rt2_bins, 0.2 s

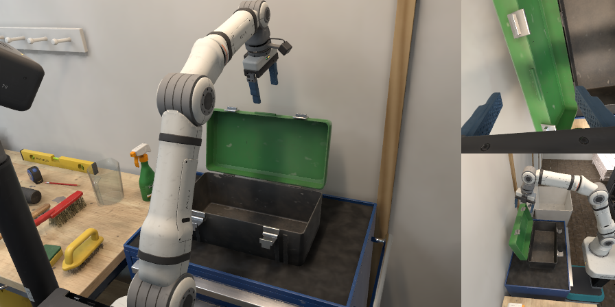R 658 -7 417, 22 -2 -98, -96 17 -22, 92. Camera -412 -432 835, 78 41 -47, 42 -90 -8

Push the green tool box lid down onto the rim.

0 147 144 121 126 126 152 42
